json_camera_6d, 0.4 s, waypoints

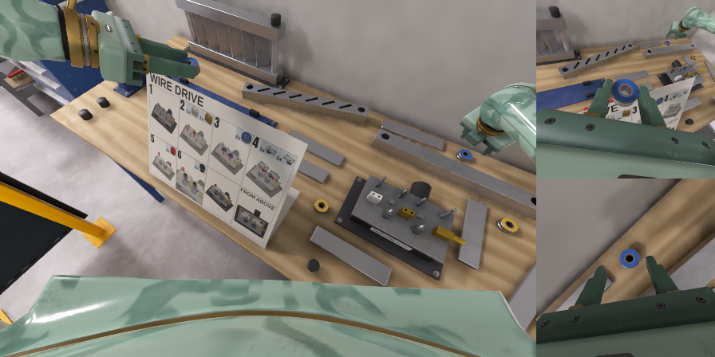R 602 -104 626, 47 22 85, 44 78 -45, 60. L -149 -203 381, 77 -11 63, 47 77 -44, 39. Base. Camera 572, 0 -50 -87
{"right": {"position": [0.602, -0.104, 0.626], "rotation": [0.763, -0.587, -0.270, 0.439, 0.778, -0.449], "gripper": 0.060}, "left": {"position": [-0.149, -0.203, 0.381], "rotation": [0.441, -0.632, -0.637, 0.468, 0.768, -0.437], "gripper": 0.039}, "base": [0.000, 0.000, 0.000]}

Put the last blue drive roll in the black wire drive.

{"right": {"position": [0.619, -0.086, 0.663], "rotation": [0.805, -0.527, -0.273, 0.368, 0.804, -0.467], "gripper": 0.060}, "left": {"position": [-0.149, -0.203, 0.381], "rotation": [0.440, -0.632, -0.638, 0.468, 0.768, -0.438], "gripper": 0.029}, "base": [0.000, 0.000, 0.000]}
